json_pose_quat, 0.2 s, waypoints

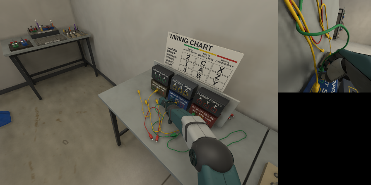R 484 706 47, 79 27 -55, -32 95 0, 4, tips 17 32 125, 19 57 126, 7 45 63. Base. Head 60 41. Camera -18 246 708, 37 65 -66, 87 -50 0
{"arm": {"position": [0.484, 0.706, 0.047], "rotation": [0.468, -0.145, 0.869, 0.075], "gripper": 0.004, "thumb": [0.017, 0.032, 0.125], "index": [0.019, 0.057, 0.126], "middle": [0.007, 0.045, 0.063]}, "base": [0.000, 0.000, 0.000], "head": [1.050, 0.723]}

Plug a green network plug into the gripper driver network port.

{"arm": {"position": [0.484, 0.705, 0.047], "rotation": [0.468, -0.148, 0.868, 0.070], "gripper": 0.000, "thumb": [0.020, 0.052, 0.118], "index": [0.019, 0.038, 0.118]}, "head": [1.049, 0.723]}
